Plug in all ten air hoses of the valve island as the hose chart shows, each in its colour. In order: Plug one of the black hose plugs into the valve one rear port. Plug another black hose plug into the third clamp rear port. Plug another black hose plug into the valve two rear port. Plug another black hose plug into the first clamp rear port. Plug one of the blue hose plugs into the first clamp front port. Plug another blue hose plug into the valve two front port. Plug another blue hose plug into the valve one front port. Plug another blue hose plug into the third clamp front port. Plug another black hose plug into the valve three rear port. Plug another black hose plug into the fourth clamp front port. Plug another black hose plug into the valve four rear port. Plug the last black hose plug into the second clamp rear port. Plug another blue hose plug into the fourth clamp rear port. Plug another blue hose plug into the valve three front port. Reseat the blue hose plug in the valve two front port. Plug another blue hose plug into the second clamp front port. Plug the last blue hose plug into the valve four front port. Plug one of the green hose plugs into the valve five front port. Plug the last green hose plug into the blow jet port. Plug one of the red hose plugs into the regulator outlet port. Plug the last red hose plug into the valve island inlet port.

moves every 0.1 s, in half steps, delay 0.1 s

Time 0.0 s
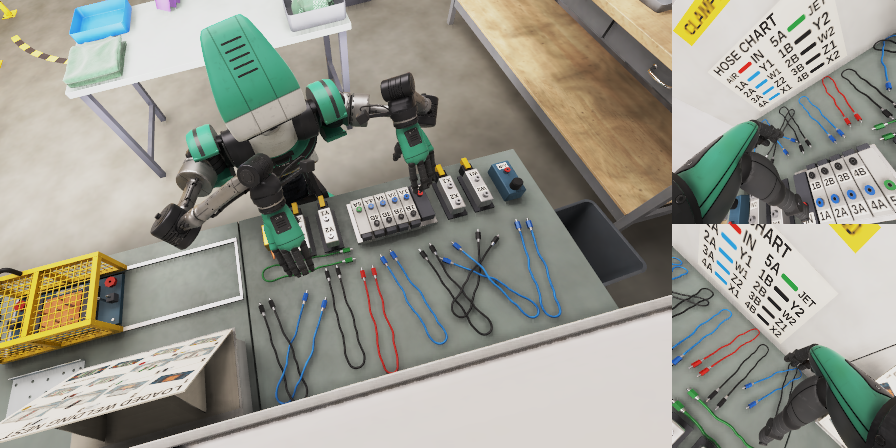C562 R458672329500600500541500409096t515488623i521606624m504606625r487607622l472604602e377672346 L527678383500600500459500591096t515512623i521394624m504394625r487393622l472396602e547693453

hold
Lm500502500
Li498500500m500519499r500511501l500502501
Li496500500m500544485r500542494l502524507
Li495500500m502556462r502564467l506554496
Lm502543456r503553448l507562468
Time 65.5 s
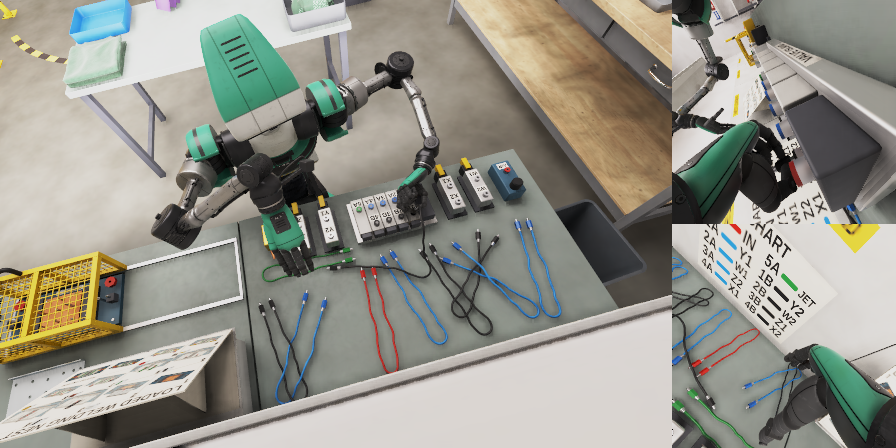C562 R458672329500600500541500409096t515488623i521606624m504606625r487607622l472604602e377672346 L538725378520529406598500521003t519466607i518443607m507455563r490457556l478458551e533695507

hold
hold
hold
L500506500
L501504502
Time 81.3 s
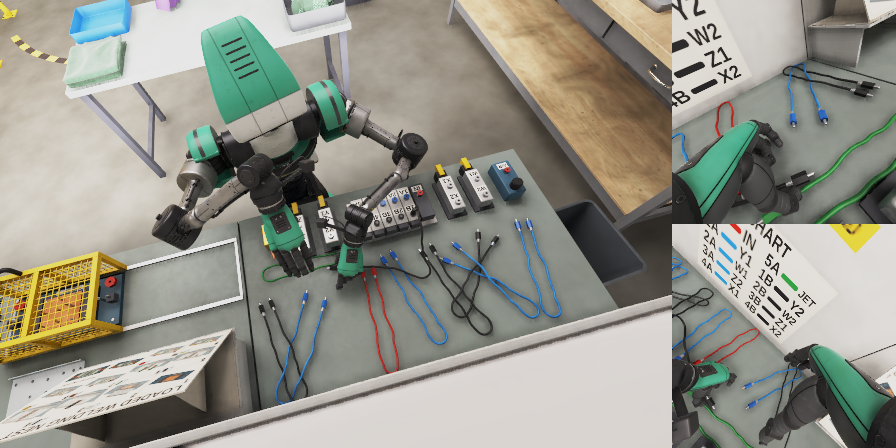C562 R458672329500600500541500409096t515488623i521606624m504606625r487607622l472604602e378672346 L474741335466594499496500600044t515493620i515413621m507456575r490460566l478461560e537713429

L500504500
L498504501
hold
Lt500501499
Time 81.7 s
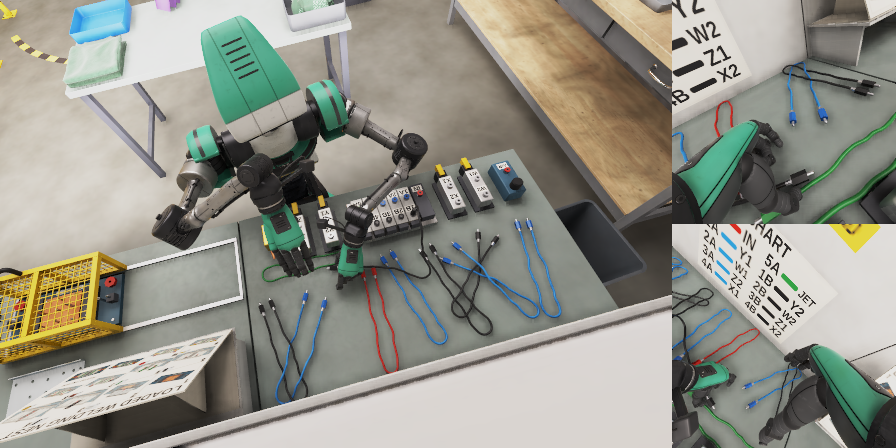C562 R458672329500600500541500409096t515488623i521606624m504606625r487607622l472604602e378672346 L474741335466594499496500600044t515493620i515413621m507456575r490460566l478461560e537713429

hold
L500500500498500501500
Lt500501500
hold
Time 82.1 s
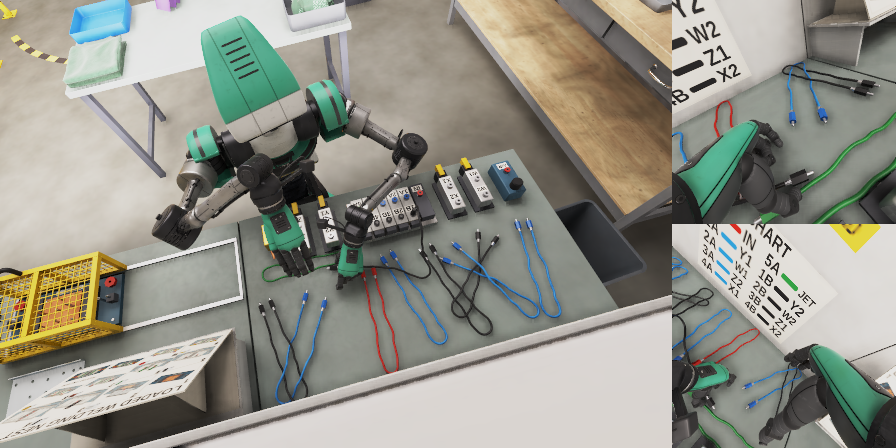C562 R458672329500600500541500409096t515488623i521606624m504606625r487607622l472604602e378672346 L474741335465594498496500600044t515494619i515413621m507456575r490460566l478461560e537713430

hold
hold
L498502501
hold
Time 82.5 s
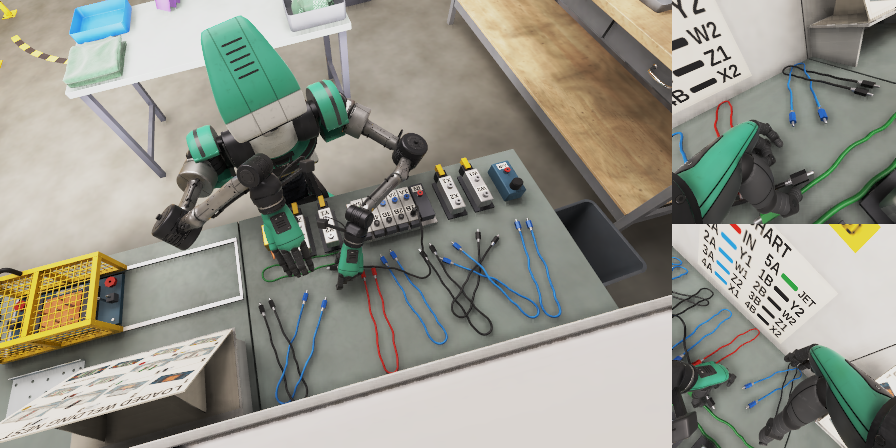C562 R458672329500600500541500409096t515488623i521606624m504606625r487607622l472604602e378672346 L474741335465594498496500600045t515494619i515413621m507456575r490460566l478461560e537713430

hold
L500498500t500499500
hold
Lt500499500
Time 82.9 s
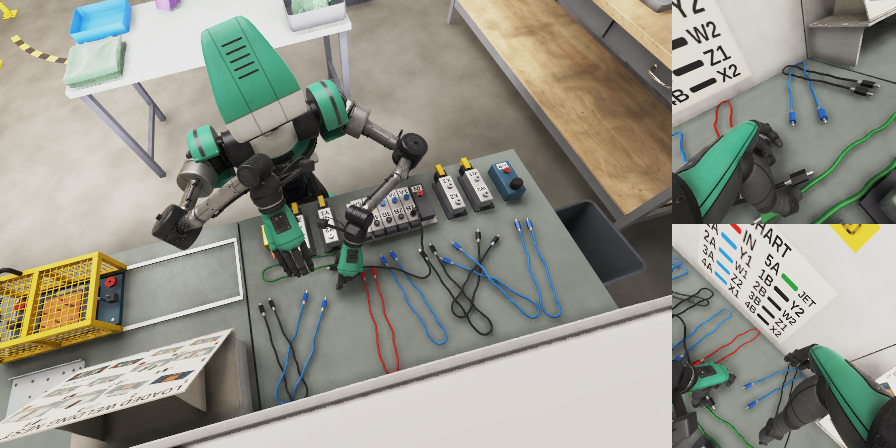C562 R458672329500600500541500409096t515488623i521606624m504606625r487607622l472604602e378672346 L474741335465594498496500600044t515493619i515413621m507456575r490460566l478461560e537713430

Lt500499500
Lt500498500
hold
hold
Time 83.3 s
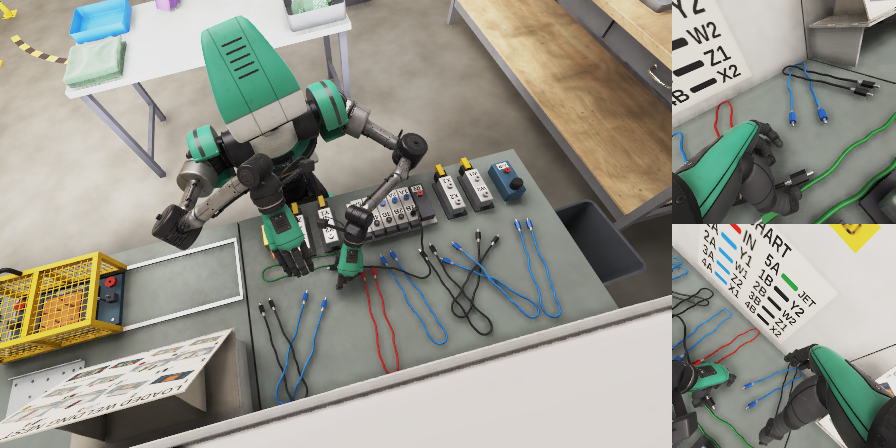C562 R458672329500600500541500409096t515488623i521606624m504606625r487607622l472604602e378672346 L474741335465594498496500600042t515492619i515413621m507456575r490460566l478461560e537713430

Lt500499500
hold
hold
L497496499
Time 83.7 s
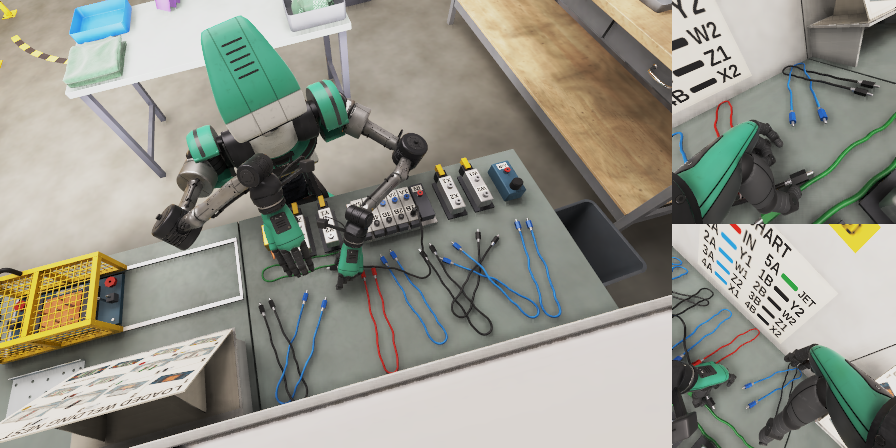C562 R458672329500600500541500409096t515488623i521606624m504606625r487607622l472604602e378672346 L474741335465594498496500600042t515491619i515413621m507456575r490460566l478461560e537713430

L494494499
L491494494501500497500
L490498490t500502500
L490502485
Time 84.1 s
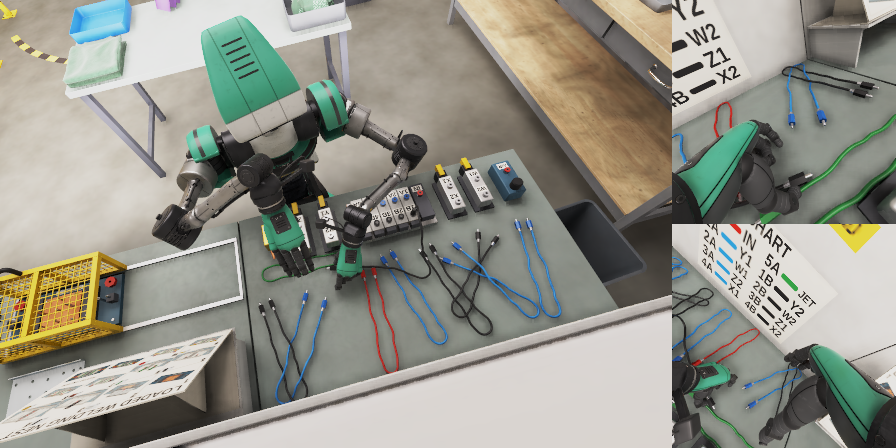C562 R458672329500600500541500409096t515488623i521606624m504606625r487607622l472604602e378672346 L473741333466594499496500600042t515491619i515413621m507456575r490460566l478461560e536713428

L493502483t500502501
L495502482t500501501
L496502481
L496502481
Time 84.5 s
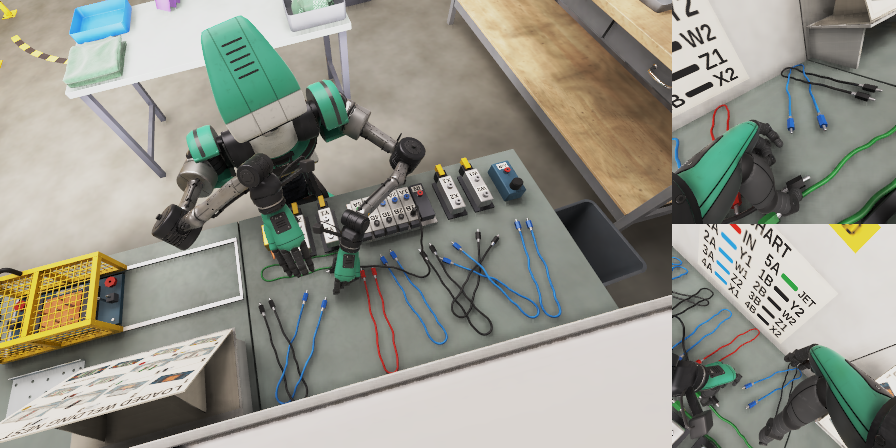C562 R458672329500600500541500409096t515488623i521606624m504606625r487607622l472604602e378672346 L472741330466594499496500600045t515494620i515413621m507456575r490460566l478461560e534713425

L497502482
L499502481
L500502483t499500500
L501500484498500501500
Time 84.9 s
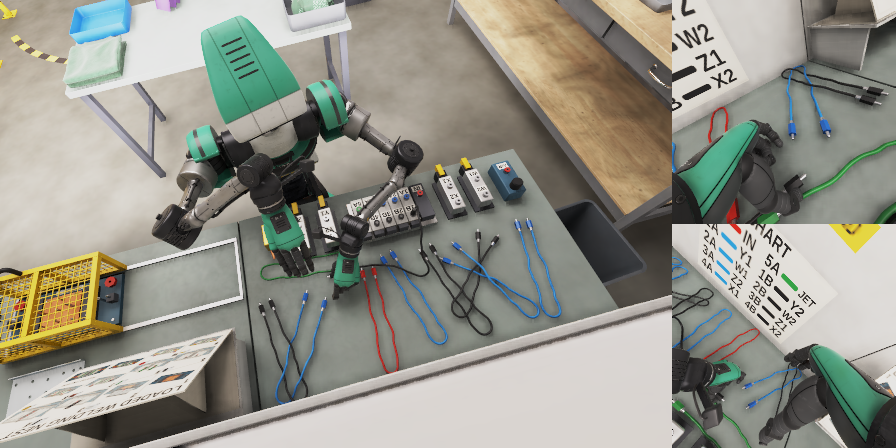C562 R458672329500600500541500409096t515488623i521606624m504606625r487607622l472604602e378672346 L472741326466594499496500600045t516494620i515413621m507456575r490460566l478461560e532713422

L501500487t499499499
L502500489
L502500492
Lt499499500
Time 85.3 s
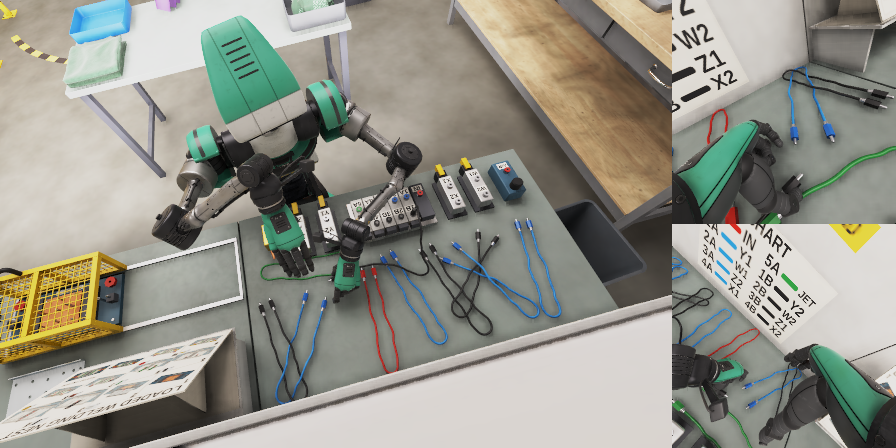C562 R458672329500600500541500409096t515488623i521606624m504606625r487607622l472604602e378672346 L472741324466594499496500600045t515494620i515413621m507456575r490460566l478461560e531713421

Lt499499500
hold
hold
hold
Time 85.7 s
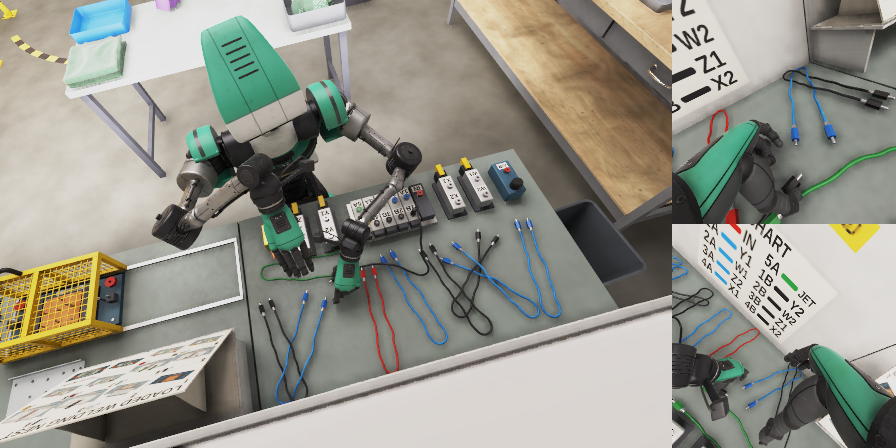C562 R458672329500600500541500409096t515488623i521606624m504606625r487607622l472604602e378672346 L472741324466594498496500600044t515494620i515413621m507456575r490460566l478461560e531713421

L499502506t499499500
L496502512t499498500
L496502519
L494502523
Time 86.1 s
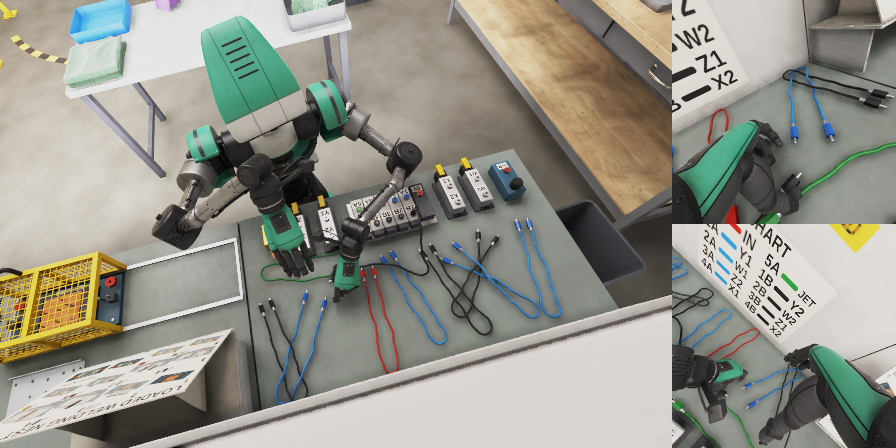C562 R458672329500600500541500409096t515488623i521606624m504606625r487607622l472604602e378672346 L472741326466594498496500600042t515491619i515413621m507456575r490460566l478461560e532714422

L493502525
L493502525
L493502525
L494502526t499502500
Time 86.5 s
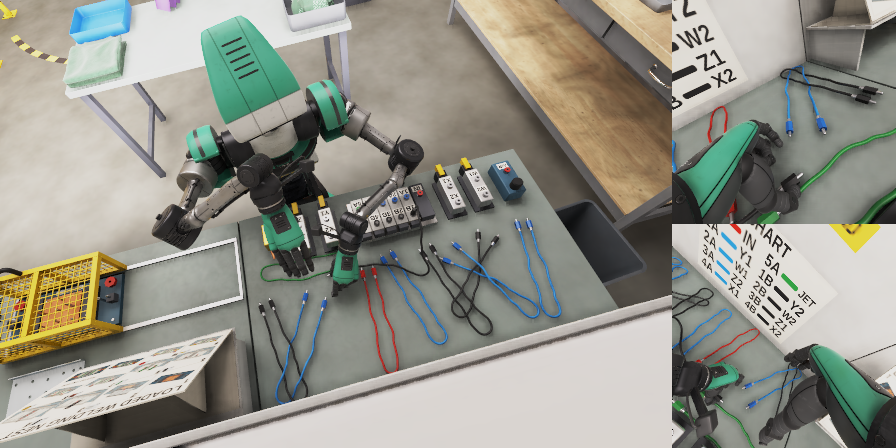C562 R458672329500600500541500409096t515488623i521606624m504606625r487607622l472604602e378672346 L470741330466594498496501600041t515490619i515413621m507456575r490460566l478461560e534714425

L494502523
L495502521t498503500
L495502513
L495502511
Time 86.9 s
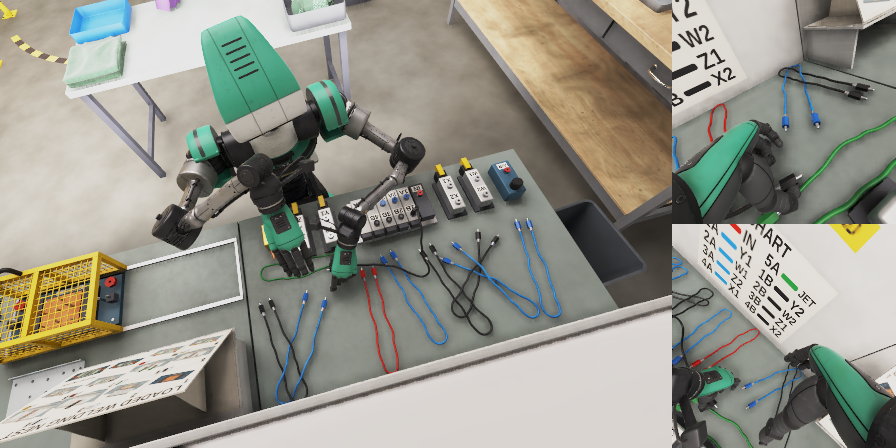C562 R458672329500600500541500409096t515488623i521606624m504606625r487607622l472604602e378672346 L470741334466594498496501600041t514491619i515413621m507456575r490460566l478461560e535715427

Lt498502500
hold
hold
hold
L500498500t500498496i500505492
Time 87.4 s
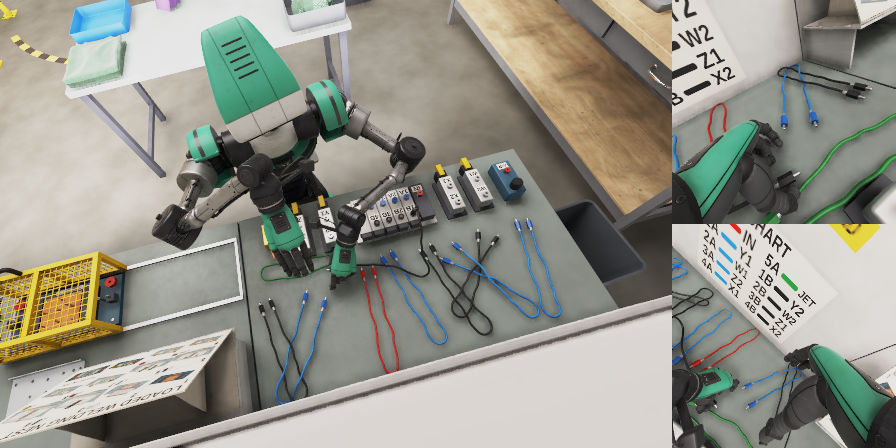C562 R458672329500600500541500409096t515488623i521606624m504606625r487607622l472604602e378672346 L469741335466594498496500600041t514491619i515413621m507456575r490460566l478461560e535715427

L499496503t502491488i501511487
L502494506499492503500t503490488i502511488
L502496510500484507500t503491492i502510494e509498513
L502500513500484510500t501493497i501507499
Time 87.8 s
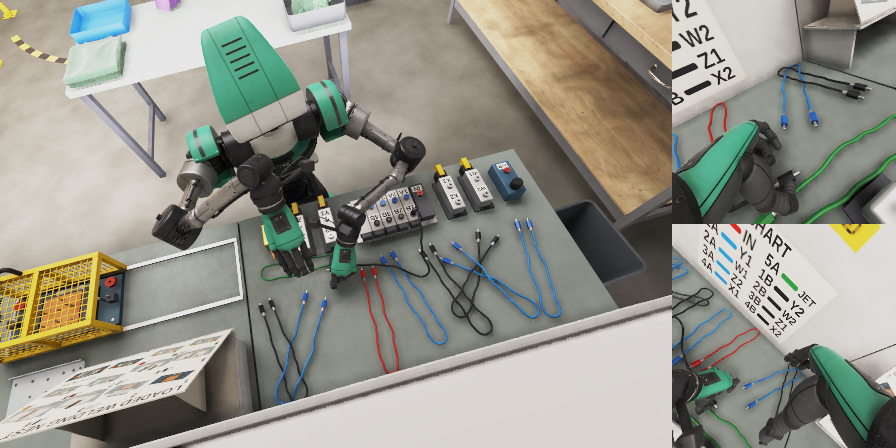C562 R458672329500600500541500409096t515488623i521606624m504606625r487607622l472604602e378672346 L470741335465594497493500600026t516482608i516425608m507456575r490460566l478461560e536714428

L503502515498488508500t500497499i500504499m500500499l501500499
L505504514499490506500t500501500i500502500m499500500l501500500
L504504512499492503500t500499500
L501504509
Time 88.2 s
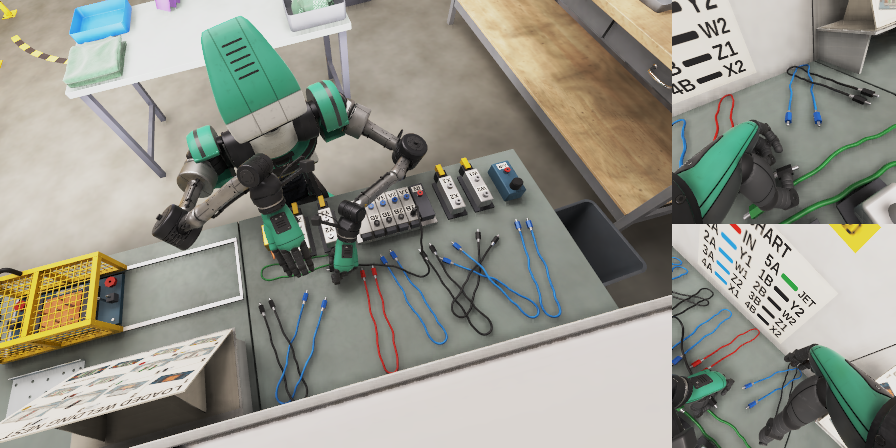C562 R458672329500600500541500409096t515488623i521606624m504606625r487607622l472604602e378672346 L470741338460592493484500599021t516478607i517430607m506456574r490460566l479461559e537715432

L499502506501498502500t500498499i500502499
L499500503t501493498i501508497m501500497r500500498l500500498
L501500502500498500500t501499500i500501500m501500500r500500501l499500500
Li500498501r500500501
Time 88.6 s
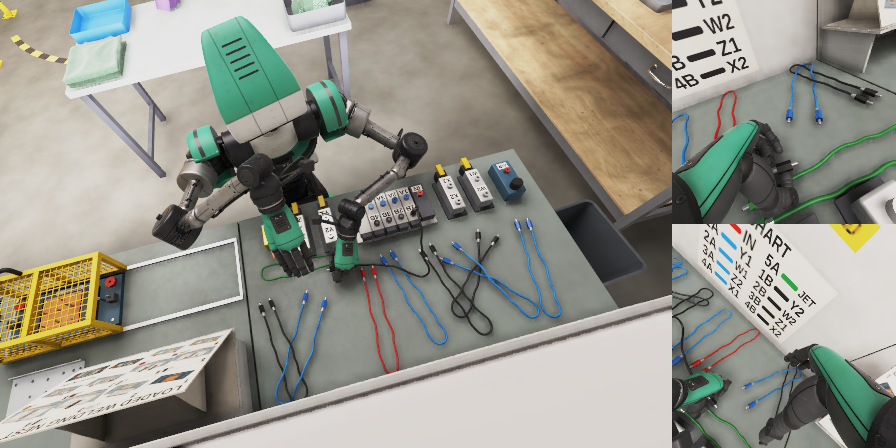C562 R458672329500600500541500409096t515488623i521606624m504606625r487607622l472604602e378672346 L470742339460591493482500598014t517474606i518434606m506456573r490460565l479461559e538716432

Lm500500502l500500501
hold
hold
L500504500
L499508498
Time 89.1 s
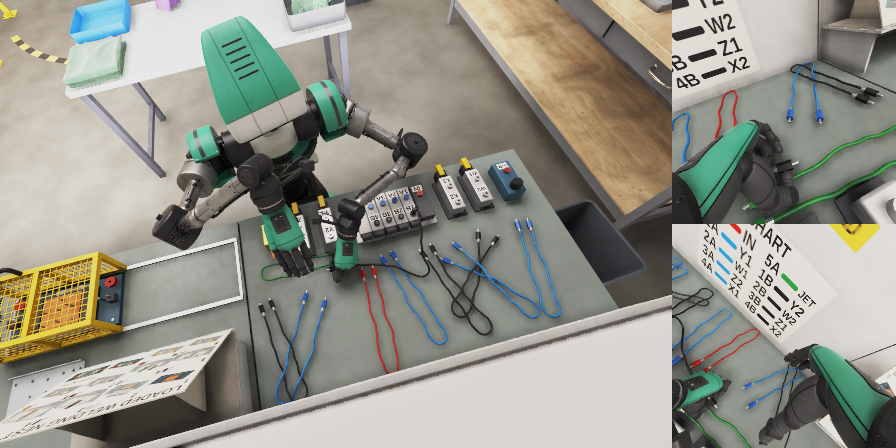C562 R458672329500600500541500409096t515488623i521606624m504606625r487607622l472604602e378672346 L470742339460591493482500598017t517475606i517430608m506456574r490460566l479461560e538716433

L498510497500498500500
L500510493500494500500
L502506489500490500500
L506502484500488500500
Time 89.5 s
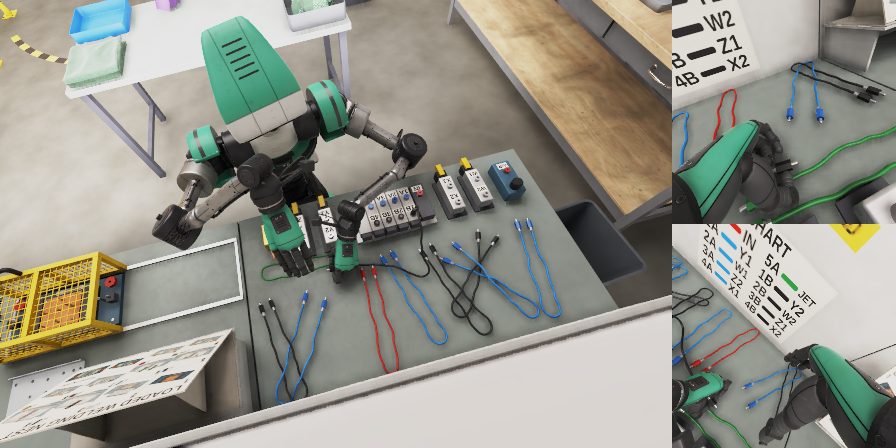C562 R458672329500600500541500409096t515488623i521606624m504606625r487607622l472604602e378672346 L470744338460591492479500598017t517475606i517430608m506456574r490460566l479461560e537717432

L506500481500488500500
L506500481500486500500
L506500484500486500500
L506500484500484500500
